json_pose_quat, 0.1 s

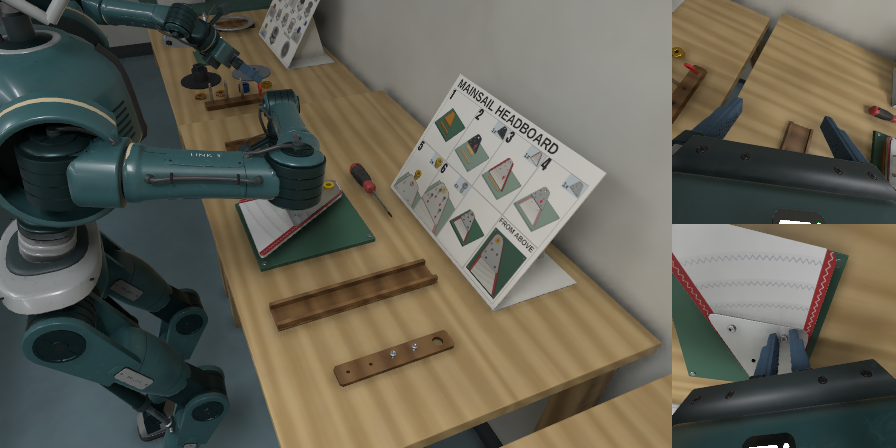R 419 -7 892, -1 0 -100, -39 92 1, 16. L 446 365 1030, 70 11 -71, 15 -99 0, 110. Base. Camera 168 -885 1541, 30 71 -63, 92 -39 0
{"right": {"position": [0.419, -0.007, 0.892], "rotation": [0.004, 0.196, -0.981, -0.003], "gripper": 0.016}, "left": {"position": [0.446, 0.365, 1.030], "rotation": [0.028, -0.922, -0.071, -0.380], "gripper": 0.110}, "base": [0.000, 0.000, 0.000]}

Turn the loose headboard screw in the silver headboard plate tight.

{"right": {"position": [0.419, -0.006, 0.891], "rotation": [0.006, -0.056, -0.998, 0.000], "gripper": 0.001}, "left": {"position": [0.445, 0.365, 1.030]}}
